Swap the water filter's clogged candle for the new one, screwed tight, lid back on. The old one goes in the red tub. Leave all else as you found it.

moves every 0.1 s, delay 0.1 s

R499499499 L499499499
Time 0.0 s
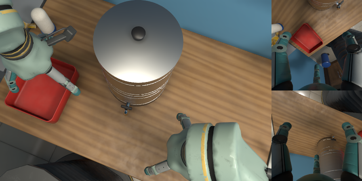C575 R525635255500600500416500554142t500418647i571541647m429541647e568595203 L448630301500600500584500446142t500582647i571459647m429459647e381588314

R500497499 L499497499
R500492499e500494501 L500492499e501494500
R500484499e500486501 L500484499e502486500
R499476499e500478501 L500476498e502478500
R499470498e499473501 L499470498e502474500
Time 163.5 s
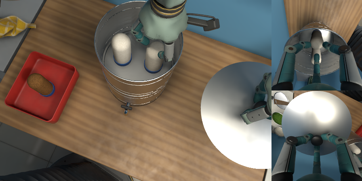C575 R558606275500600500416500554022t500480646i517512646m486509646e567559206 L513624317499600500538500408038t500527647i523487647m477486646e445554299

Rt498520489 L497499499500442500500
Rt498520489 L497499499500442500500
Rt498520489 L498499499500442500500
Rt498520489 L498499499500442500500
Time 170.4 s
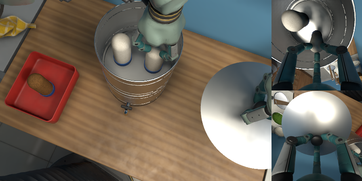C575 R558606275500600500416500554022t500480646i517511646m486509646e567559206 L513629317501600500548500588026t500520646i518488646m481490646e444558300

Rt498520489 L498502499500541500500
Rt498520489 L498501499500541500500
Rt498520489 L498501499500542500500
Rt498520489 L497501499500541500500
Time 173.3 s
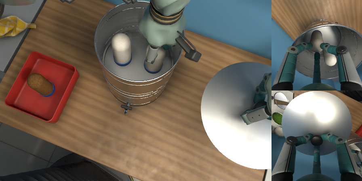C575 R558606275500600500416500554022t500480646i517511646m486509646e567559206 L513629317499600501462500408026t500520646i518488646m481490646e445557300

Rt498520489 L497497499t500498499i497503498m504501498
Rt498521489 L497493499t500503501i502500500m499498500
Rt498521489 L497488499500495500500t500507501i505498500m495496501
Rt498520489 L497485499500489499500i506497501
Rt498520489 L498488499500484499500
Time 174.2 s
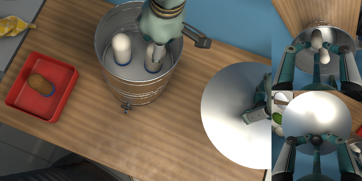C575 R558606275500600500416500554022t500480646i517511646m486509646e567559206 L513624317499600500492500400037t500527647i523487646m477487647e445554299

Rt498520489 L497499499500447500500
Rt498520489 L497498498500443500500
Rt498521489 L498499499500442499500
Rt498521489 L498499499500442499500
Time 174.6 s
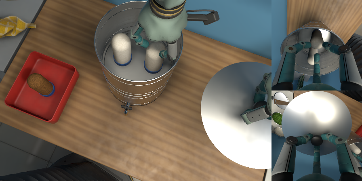C575 R558606275500600500416500554022t500480646i517511646m486509646e567559206 L513624317499600500554500416037t500527647i523487646m477487647e445554299

Rt498520489 L498499500500442500500
Rt498520489 L498499500500442500500
Rt498520489 L498499500500442500500
Rt498521489 L498499499500442500500
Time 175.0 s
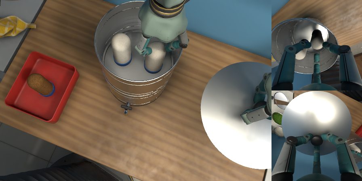C575 R558606275500600500416500554022t500480646i517511646m486509646e567559206 L513625318500600499596500473038t500527647i523487646m477487647e445555299

Rt498521489 L497499499500442500500
Rt498520489 L497498499500442500500
Rt498520489 L497498499500442500500
Rt498520489 L498498498500442500500
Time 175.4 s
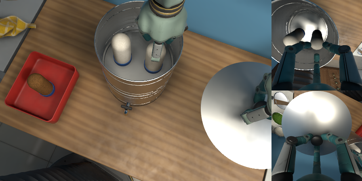C575 R558606275500600500416500554022t500480646i517511646m486509646e567559206 L513625318500600499590500543038t500527647i523487646m477487647e444555300

Rt498521489 L498499498501442500500
Rt498521489 L498499498501442500500
Rt498520489 L497499499500442500500
Rt498520489 L498499499500442500500
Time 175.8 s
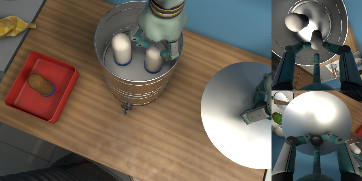C575 R558606275500600500416500554022t500480646i517511646m486509646e567559206 L513625317500600500539500592038t500527647i523487646m477487647e444555300

Rt498520489 L498499499500442500500
Rt498521489 L498499499500442500500
Rt498521489 L497499499500442500500
Rt498520489 L497499499500442500500
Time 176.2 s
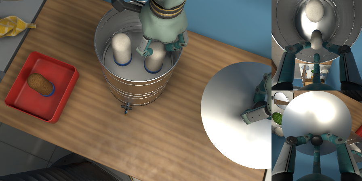C575 R558606275500600500416500554022t500480646i517511646m486509646e567559206 L513624317500600500469500595038t500527647i523487646m477487647e444555300

Rt498520489 L497499499500443500500
Rt498520489 L498499499500447500500
Rt498521489 L498499499500453500500
Rt498521489 L498498499500464500500
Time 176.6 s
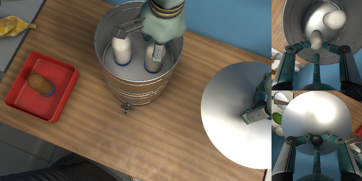C575 R558606275500600500416500554022t500480646i517511646m486509646e567559206 L513625317500600500416500554038t500527647i523487646m477487647e444556300

Rt498520489 L498499499500472499500
Rt498520489 L497504499500478499500
Rt498520489 L497509499500481500500
Rt498521489 L497511498500488500500
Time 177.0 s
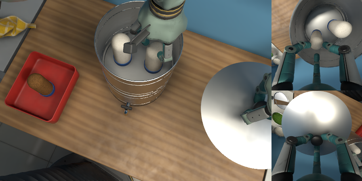C575 R558606275500600500416500554022t500480646i517511646m486509646e567559206 L513626317500600500402500521038t500527647i523487646m477487647e444556300

Rt498521489 L498510498
Rt498520489 L498506498
Rt498520489
Rt498520489
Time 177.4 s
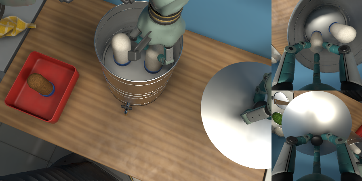C575 R558606275500600500416500554022t500480646i517511646m486509646e567559206 L513629317500600500401500514038t500527647i523487646m477487647e444558301

Rt498521489 Lt500496500i497502500m504502500
Rt498521489 Lt500495500i496502500m505503500
Rt498520489 Lt500495500i496502500
Rt498520489 L498499499t500495500i496502500m500500499
Rt498520489 Lt500498499i497502499m504503498
Rt498521489 Lt500495498i492504497m509505496
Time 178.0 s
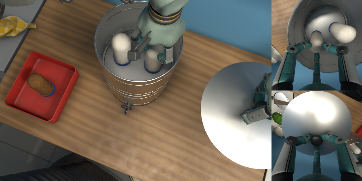C575 R558606275500600500416500554022t500480646i517511646m486509646e567559206 L513629317500600500401500514031t500522647i520488647m479488647e444558301

Rt498521489
Rt498520489 Lt500494498i492505497m509505497
Rt498520489 Lm509505497
Rt498520489
Rt498521489
Rt498521489 L497500499500504500500
Rt498521489 L497501499500509500500
Rt498520489 L497501499500516500500
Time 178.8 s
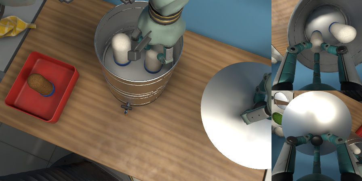C575 R558606275500600500416500554022t500480646i517511646m486509646e567559206 L513629317500600500401500515030t500521646i520488647m479489647e444558301

Rt498520489 L497501499500522500500
Rt498520489 L497501499500528500500
Rt498521489 L498501499500532501500
Rt498521489 L498501499500535501500
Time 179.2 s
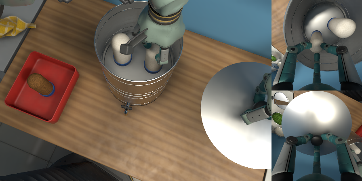C575 R558606275500600500416500554022t500480646i517511646m486509646e567559206 L513629317501600500407500538030t500521646i520488647m479489647e444558301

Rt498521489 L498501499500536500500
Rt498520489 L497501499500536500500
Rt498520489 L497501499500535500500
Rt498520489 L497501499500535500500
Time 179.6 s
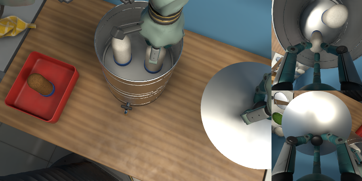C575 R558606275500600500416500554022t500480646i517511646m486509646e567559206 L513629317501600500436500577029t500521646i520488647m479489647e444558301

Rt498521489 L497501499500535500500
Rt498521489 L497501499500536500500
Rt498521489 L497501499500536500500
Rt498520489 L498501499500536500500
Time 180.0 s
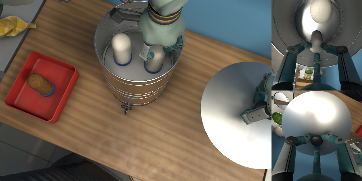C575 R558606275500600500416500554022t500480646i517511646m486509646e567559206 L513629317501600500469500595029t500521646i520488647m479489647e444558301

Rt498520489 L498501499500535500500
Rt498521489 L498501499500535501500
Rt498521489 L497502499500536500500
Rt498521489 L497501499500536500500
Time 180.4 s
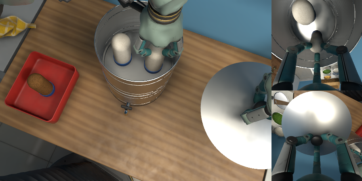C575 R558606275500600500416500554022t500480646i517511646m486509646e567559206 L513629317501600500511500599029t500521646i520488647m479490647e444558301

Rt498520489 L497501499500536500500
Rt498520489 L497501499500535500500
Rt498521489 L497502499500535500500
Rt498521489 L497501499500536500500
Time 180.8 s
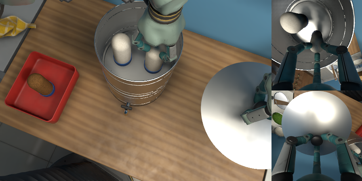C575 R558606275500600500416500554022t500480646i517511646m486509646e567559206 L513629317500600500552500585029t500521646i519488647m479490647e444558300

Rt498521489 L497501499500536500500
Rt498520489 L498501499500536500500
Rt498520489 L498501499500535500500
Rt498521489 L497501498500535500500
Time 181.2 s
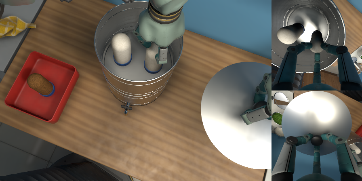C575 R558606275500600500416500554022t500480646i517511646m486509646e567559206 L513629317500600499586500550029t500521646i519488647m479490647e445558300

Rt498521489 L497501498500535500500
Rt498521489 L497501499500536500500
Rt498520489 L497501499500536500500
Rt498520489 L497501499500536500500
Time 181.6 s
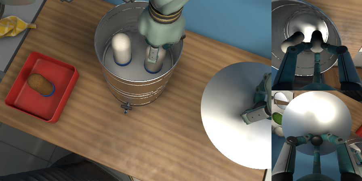C575 R558606275500600500416500554022t500480646i517511646m486509646e567559206 L513629317500600499599500515029t500521647i519489647m479490647e445557300

Rt498521489 L497501499500536500500
Rt498521489 L497501499500536500500
Rt498521489 L497502499500535500500
Rt498520489 L497501499500535500500
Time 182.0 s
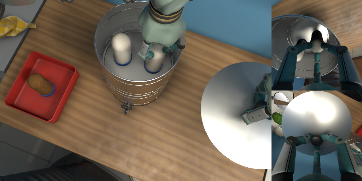C575 R558606275500600500416500554022t500480646i517511646m486509646e567559206 L513629317500600499596500472029t500521647i519489647m479490647e445557300

Rt498520489 L497501499500535500500
Rt498521489 L497501499500536500500
Rt498521489 L497501499500536500500
Rt498521489 L497502499500536500500
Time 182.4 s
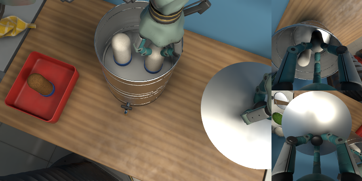C575 R558606275500600500416500554022t500480646i517511646m486509646e567559206 L513629317500600500575500434027t500521646i518488647m481491646e445557300

Rt498520489 L498502499500536500500
Rt498520489 L498502499500536500500
Rt498521489 L498501498500534500500
Rt498521489 L498502499500528500500
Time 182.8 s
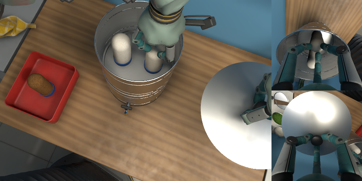C575 R558606275500600500416500554022t500480646i517511646m486509646e567559206 L513629317500600500541500409025t500520646i517486646m480493646e445557300

Rt498521489 L498502498500520500500
Rt498520489 L498502498500515500500
Rt498520489 L497501498500513500500
Rt498521489 L497501498500512500500
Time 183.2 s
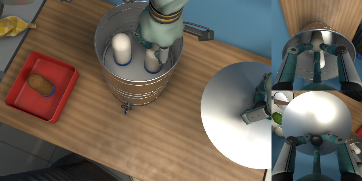C575 R558606275500600500416500554022t500480646i517511646m486509646e567559206 L513629317500600500514500401022t500518645i516488646m483493645e445557300

Rt498521489 L497501498499513500500
Rt498521489 L498501498499520500500
Rt498520489 L498501498500527500500
Rt498520489 L498502498500525500500
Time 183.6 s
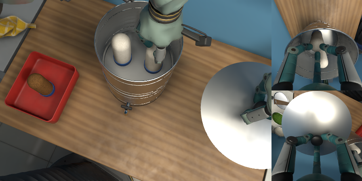C575 R558606275500600500416500554022t500480646i517511646m486509646e567559206 L513628318500600500497500400021t500518645i516488646m483493645e445557300

Rt498521489 L498502498500518500500
Rt498521489 L497501498500512501500
Rt498521489 L497501498500510501500
Rt498520489 L497501498500509500500i497505498
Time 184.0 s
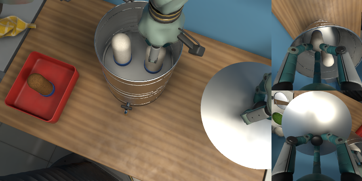C575 R558606275500600500416500554022t500480646i517511646m486509646e567559206 L513628318500600500472500404020t500517645i515488646m484493645e445557300

Rt498520489 L497502498499509500500
Rt498521489 L497501498499510500500
Rt498521489 L497501498500511500500
Rt498521489 L498501497500508500500
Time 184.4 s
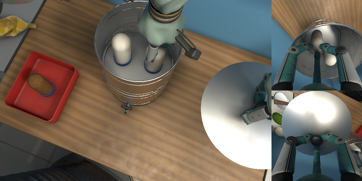C575 R558606275500600500416500554022t500480646i517511646m486509646e567559206 L513628318500600500462500408019t500517645i515488646m485493645e445556300

Rt498520489
Rt498520489
Rt498521489
Rt498521489
Rt498521489
Rt498520489 L497499498t500502500i500503499m501498500
Rt498520489 L498497497t500506501i504501500m497496501
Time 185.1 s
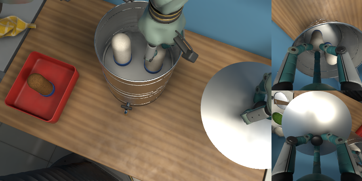C575 R558606275500600500416500554022t500480646i517511646m486509646e567559206 L513628318500600501456501410019t500517645i515488645m485493645e445556300

Rt498521489 L498496497500494500500t500508502i507499501m493494502
Rt498521489 L498495497500487500500t500507502
Rt498521489 L498495498500481500500t500504501
Rt498520489 L497496499500478500500t500504500i504498500m496497500
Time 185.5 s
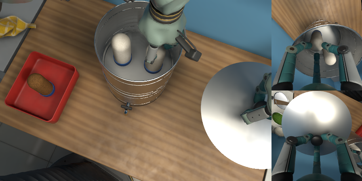C575 R558606275500600500416500554022t500480646i517511646m486509646e567559206 L513628317500600500464500407033t500525647i521488646m479488646e445556300

Rt498520489 L498497499500477500500t500505500i505497500m495497500
Rt498521489 L498499499500477500500
Rt498521489 L498500499500477500500
Rt498521489 L497501499500477500500t500504500i503498500m497498500
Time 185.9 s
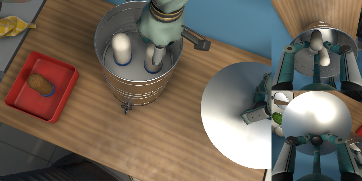C575 R558606275500600500416500554022t500480646i517511646m486509646e567559206 L513627317499600500492500400043t500530647i526485646m475485646e445555299

Rt498520489 L497502499500477500500t500504500i504498500m496498500
Rt498520489 L497504499500477500500t500504500
Rt498521489 L498505499500477500500
Rt498521489 L498506499500478499500
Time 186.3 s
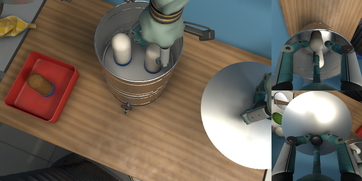C575 R558606275500600500416500554022t500480646i517511646m486509646e567559206 L513628317499600500521500402051t500534647i529483646m471483647e445556300

Rt498521489 L498506499500479499500
Rt498520489 L497507500500482500500
Rt498520489 L497506499500487500500
Rt498521489 L497505499500492500500
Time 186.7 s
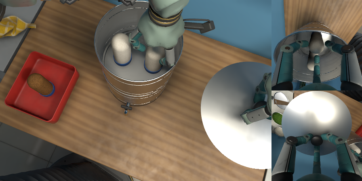C575 R558606275500600500416500554022t500480646i517511646m486509646e567559206 L513631317499600499544500410053t500534647i530483646m470483647e445558300

Rt498521489
Rt498521489
Rt498520489
Rt498520489 Lt500495500i497502500m504502500
Rt498521489 Lt500494500i496502500
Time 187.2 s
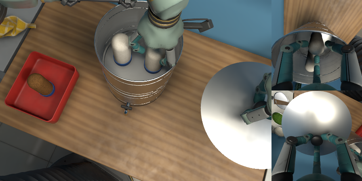C575 R558606275500600500416500554022t500480646i517511646m486509646e567559206 L513632317500600499549500413053t500534647i530483646m470483647e445559300

Rt498521489 Lm504502500
Rt498521489 Lt500494500i496502500m504502500
Rt498520489 Lt500499499i501500500m504502500
Rt498520489 Lm504502500
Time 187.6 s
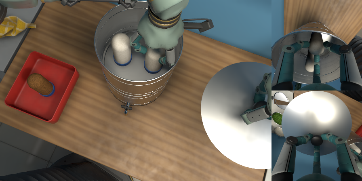C575 R558606275500600500416500554022t500480646i517511646m486509646e567559206 L513632317500600499549500413044t500529647i527484647m475485647e445559300

Rt498521489 Lt500493498i493504498m506504498
Rt498521489 Lt500480493i478513490m520512490
Rt498521489 Lt500470486i466520480m532518479
Rt498520489 Lt500467483i464521476m535520475
Rt498520489
Rt498521489 Lt500469484i465522477
Rt498521489
Rt498521489
Rt498520489 L497499500
Rt498520489 L497501500
Rt498521489 L497503500
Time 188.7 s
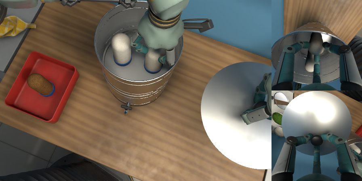C575 R558606275500600500416500554022t500480646i517511646m486509646e567559206 L513632317500600499549499413038t500526646i525485646m477487646e445559300

Rt498521489 L497505500
Rt498521489
Rt498520489 L497505501500503500500
Rt498521489 L497505501500505501500
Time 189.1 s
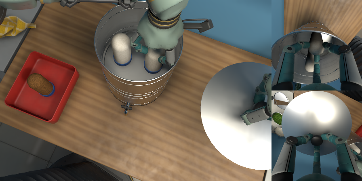C575 R558606275500600500416500554022t500480646i517511646m486509646e567559206 L513632317500600499549499413038t500526646i525485646m478487646e445559301

Rt498521489 L497504501500507501500i466523477
Rt498521489 L497504500501507501500
Rt498520489 L497504500501507500500
Rt498521489 L497504500500507500500
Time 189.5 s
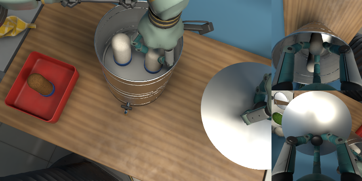C575 R558606275500600500416500554022t500480646i517511646m486509646e567560206 L513632317500600500542500409038t500527646i524484646m477488646e445559300

Rt498521489 L497504500500508500500
Rt498521489 L497504500500508501500i467524477
Rt498521489
Rt498521489 L497504500500505501500
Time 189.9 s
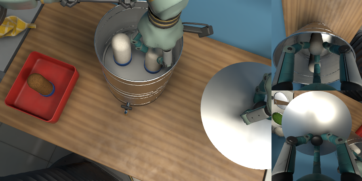C575 R558606275500600500416500554022t500480646i517511646m486509646e567559206 L513632317500600499535499406038t500527646i524484646m477488646e445559300

Rt498521489
Rt498521489 L497504500501504500500i468525477m536518476
Rt498521489
Rt498521489 L497504500501504500500
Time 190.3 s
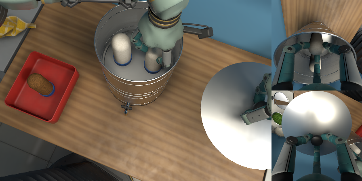C575 R558606275500600500416500554022t500480646i517511646m486509646e567559206 L513632317500600500532500405038t500527646i524485646m477488646e445559300

Rt498521489
Rt498521489 L497504500500504501500
Rt498521489 Li468526477
Rt498521489 L497504500500504500500
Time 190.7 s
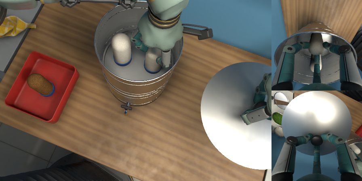C575 R558606275500600500416500554022t500480646i517511646m486509646e567559206 L513632317500600500529500404038t500527646i524485646m477488646e445559300

Rt498521489
Rt498521489 L497504500500504500500
Rt498521489
Rt498521489 L497504500501504501500i469527477m536517476
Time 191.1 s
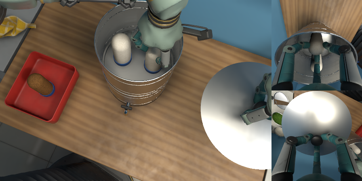C575 R558606275500600500416500554022t500480646i517511646m486509646e567559206 L513632317500600499527499404038t500527646i524485646m477488646e445559301

Rt498521489
Rt498521489 L497504500501504500500
Rt498521489 L497504500500504500500
Rt498521489 L497504500500504500500
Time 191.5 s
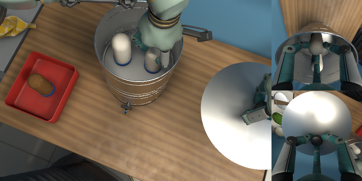C575 R558606275500600500416500554022t500480646i517511646m486509646e567559206 L513632317500600500523500403038t500527646i524485646m477488646e445559301

Rt498521489 L497504500500505501500
Rt498521489 L497504500500506501500
Rt498521489 L497504500501508500500
Rt498521489 L497504500501508500500
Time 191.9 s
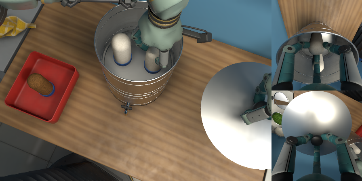C575 R558606275500600500416500554022t500480646i517511646m486509646e567559206 L513632317500600499519499402038t500527646i524485646m477488646e445559300

Rt498521489 L497504500501509500500
Rt498521489 L498499500500498500500i470528476
Rt498521489
Rt498521489
